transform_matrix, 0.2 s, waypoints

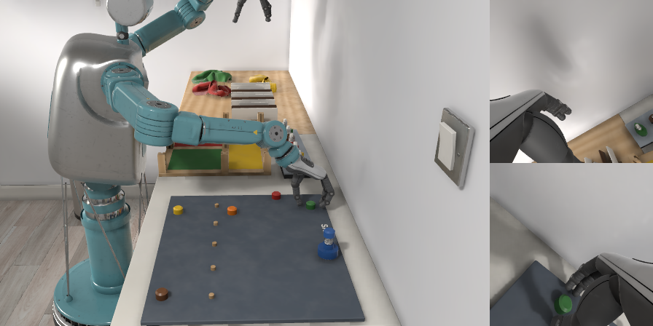R 555 -548 29, 3 -1 -100, 95 -31 4, 42, tips 15 18 124, 21 75 126, 4 75 125. L 561 81 413, 0 0 -100, -100 0 0, 96, tips 15 12 123, 21 -106 124, 4 -106 125. Base. Camera 103 -1614 652, 23 88 -41, 97 -25 0
right matrix: 0.307 0.951 0.035 0.555 0.952 -0.307 -0.013 -0.548 -0.001 0.037 -0.999 0.029; gripper: 0.042; thumb: 0.015 0.018 0.124; index: 0.021 0.075 0.126; middle: 0.004 0.075 0.125
left matrix: 0.000 -1.000 0.000 0.561 -1.000 0.000 0.000 0.081 0.000 0.000 -1.000 0.413; gripper: 0.096; thumb: 0.015 0.012 0.123; index: 0.021 -0.106 0.124; middle: 0.004 -0.106 0.125
base: 0.000 0.000 0.000

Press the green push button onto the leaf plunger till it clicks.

right matrix: 0.307 0.951 0.035 0.555 0.952 -0.307 -0.012 -0.547 -0.001 0.037 -0.999 0.025
